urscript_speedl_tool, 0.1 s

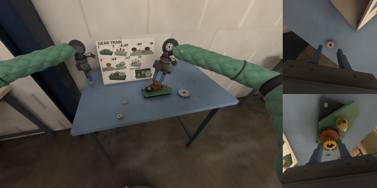R 100 392 545, -29 93 -24, 65 0 -76, 43. L -378 424 632, 0 100 0, 68 0 -73, 44. Camera 483, 0 68 73, 100 0 0

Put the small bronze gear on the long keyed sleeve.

speedl(in_tool([0.003, 0.001, 0.018, 0.00, 0.00, 0.00]), a=5) # right
rq_move(178) # right
speedl(in_tool([0.000, 0.000, 0.000, 0.00, 0.00, 0.00]), a=5) # left
rq_move(152) # left
